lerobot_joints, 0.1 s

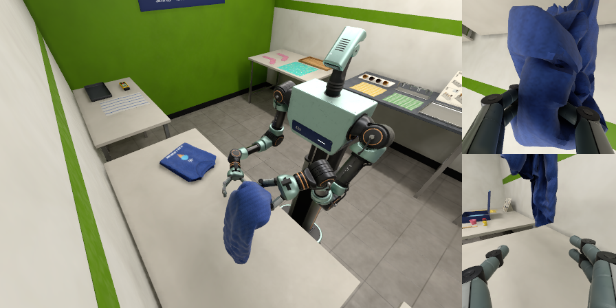R joints -7 7 104 82 -56 9, 508 -78 1049, 56 82 -15, 83 -55 7, 97, tips 0 -57 146, 12 56 147, -12 56 147. L joints 24 -4 130 22 -90 -93, 587 130 1297, 82 -42 -38, 38 91 -18, 13, tips 0 14 143, 12 -16 146, -12 -16 146. Torso joints 849. Base. Camera 912 438 1895, -44 -61 -67, -81 59 0
{"right_j1.pos": -7.3, "right_j2.pos": 6.6, "right_j3.pos": 103.7, "right_j4.pos": 82.1, "right_j5.pos": -55.9, "right_j6.pos": 9.0, "right_grip.pos": 77, "right_thumb_x.pos": 0.0, "right_thumb_y.pos": -57.4, "right_thumb_z.pos": 145.9, "right_index_x.pos": 11.5, "right_index_y.pos": 56.4, "right_index_z.pos": 146.9, "right_middle_x.pos": -11.5, "right_middle_y.pos": 56.3, "right_middle_z.pos": 146.9, "left_j1.pos": 23.7, "left_j2.pos": -3.9, "left_j3.pos": 130.2, "left_j4.pos": 21.9, "left_j5.pos": -89.9, "left_j6.pos": -92.7, "left_grip.pos": 10, "left_thumb_x.pos": 0.0, "left_thumb_y.pos": 13.9, "left_thumb_z.pos": 142.5, "left_index_x.pos": 11.5, "left_index_y.pos": -15.7, "left_index_z.pos": 145.8, "left_middle_x.pos": -11.5, "left_middle_y.pos": -16.0, "left_middle_z.pos": 145.6, "t1.pos": 849.5, "forward.pos": 0.0, "left.pos": 0.0, "turn_left.pos": 0.0}

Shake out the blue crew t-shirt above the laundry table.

{"right_j1.pos": -7.9, "right_j2.pos": 0.6, "right_j3.pos": 102.8, "right_j4.pos": 82.7, "right_j5.pos": -52.6, "right_j6.pos": 8.5, "right_grip.pos": 79, "right_thumb_x.pos": 0.0, "right_thumb_y.pos": -59.2, "right_thumb_z.pos": 145.9, "right_index_x.pos": 11.5, "right_index_y.pos": 58.5, "right_index_z.pos": 146.9, "right_middle_x.pos": -11.5, "right_middle_y.pos": 58.5, "right_middle_z.pos": 146.9, "left_j1.pos": 23.6, "left_j2.pos": -3.8, "left_j3.pos": 130.3, "left_j4.pos": 22.1, "left_j5.pos": -89.7, "left_j6.pos": -92.8, "left_grip.pos": 0, "left_thumb_x.pos": 0.0, "left_thumb_y.pos": -9.2, "left_thumb_z.pos": 130.3, "left_index_x.pos": 11.5, "left_index_y.pos": 5.4, "left_index_z.pos": 137.0, "left_middle_x.pos": -11.5, "left_middle_y.pos": 4.9, "left_middle_z.pos": 136.3, "t1.pos": 849.5, "forward.pos": 0.0, "left.pos": 0.0, "turn_left.pos": 0.0}
